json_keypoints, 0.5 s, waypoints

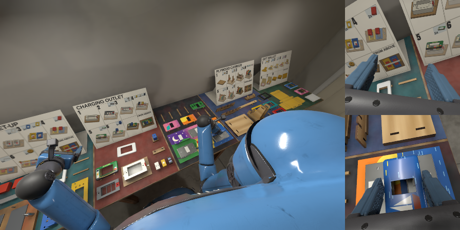R 375 -494 58, 1 -68 -73, -100 -1 0, 69. L 503 321 221, 83 8 -55, -25 -82 -51, 86. Base. Camera 100 -32 728, 59 -26 -77, -41 -91 0
{"right": {"points": [373.6, -411.9, 145.3, 419.6, -493.4, 57.9, 330.3, -494.5, 57.6]}, "left": {"points": [403.1, 311.2, 286.3, 489.5, 277.3, 193.6, 516.4, 364.7, 247.5]}, "base": [0.0, 0.0, 0.000]}

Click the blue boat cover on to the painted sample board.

{"right": {"points": [337.5, -426.2, 137.7, 376.5, -508.2, 50.5, 300.2, -509.0, 50.5]}, "left": {"points": [403.1, 311.3, 286.3, 489.5, 277.4, 193.5, 516.5, 364.8, 247.4]}, "base": [0.0, -0.1, 0.000]}
